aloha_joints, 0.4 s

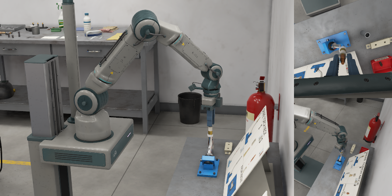R joints 5 34 32 106 -24 48 -130, 526 163 192, 0 0 -100, 19 98 0, 19. Torso joints 577. Base. Camera 743 -1686 918, -24 92 -31, 97 25 -3
[0.095, 0.585, 0.567, 1.846, -0.416, 0.832, -2.265, 0.17, 0.577, 0.000, 0.000, 0.000]

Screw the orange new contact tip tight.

[0.102, 0.586, 0.571, 1.847, -0.410, 0.828, -2.273, 0.00, 0.577, 0.000, 0.000, 0.000]
